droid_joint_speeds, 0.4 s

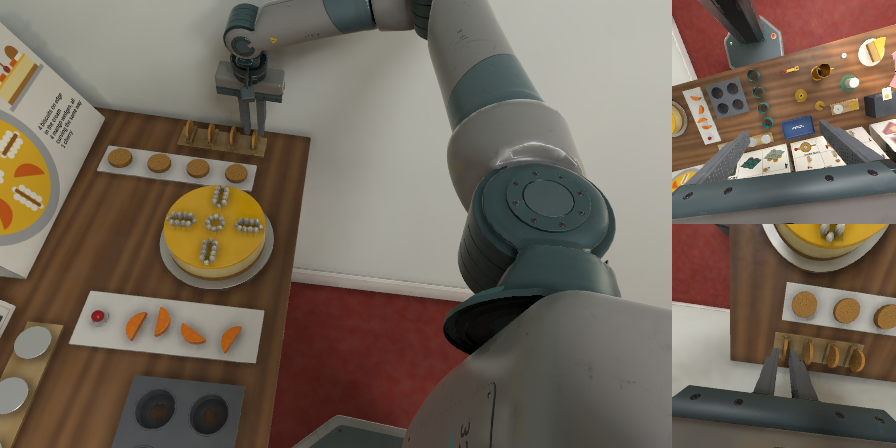R joints 78 83 -103 86 -96 65 -90, 463 -706 69, 0 -10 -99, 100 10 -1, 19. L joints 96 43 -62 119 -69 115 -98, 476 214 433, 0 0 -100, 0 100 0, 128. Torso joints 777. Base. Camera 245 -4 801, -1 -56 -83, -98 -17 13

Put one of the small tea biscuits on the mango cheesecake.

[-0.06, -0.03, -0.01, -0.03, 0.00, -0.07, 0.01, 0.85, 0.00, 0.00, 0.00, 0.00, 0.00, 0.00, 0.00, 0.00, 0.000, 0.000, 0.000, 0.000]
